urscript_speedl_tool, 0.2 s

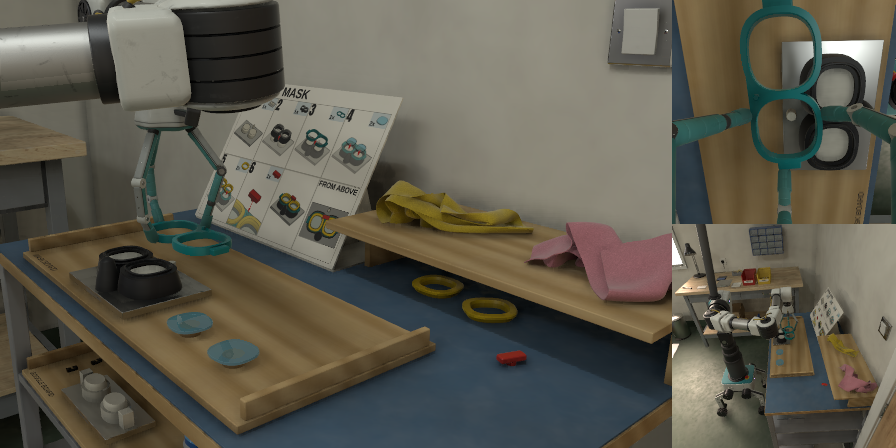R -236 288 966, 1 100 0, -99 1 -16, 78, tips 0 -43 199, 42 25 199, -39 23 200. Base. Camera 380, 0 28 96, 100 -1 0

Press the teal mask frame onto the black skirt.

speedl(in_tool([-0.002, 0.137, 0.002, -0.03, -0.03, 0.16]), a=5)
rq_move(163)
set_thumb([0.000, 0.000, 0.000])
set_index([0.000, 0.000, 0.000])
set_middle([0.000, 0.000, 0.000])
set_base([0.000, 0.000, 0.00])
